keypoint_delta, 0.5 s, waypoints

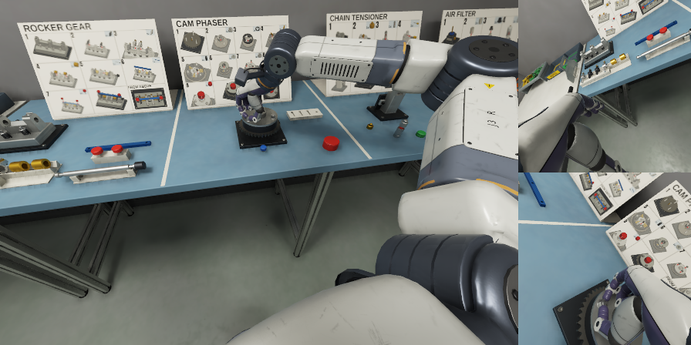R -30 320 533, 0 100 0, -67 0 74, 2, tips 18 35 106, 19 58 109, 7 45 63, -10 42 57, -22 42 51. L -522 219 18, 0 100 0, 51 0 -86, 96, tips 15 12 123, 21 -106 124, 4 -106 125, -13 -107 122, -28 -104 102. Base. Head -31 46. Camera 384, 0 72 70, 100 0 0

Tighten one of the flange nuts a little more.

R501501498488500499511500501t502519488i504479485m500500500r500502499l500500499 L500500500
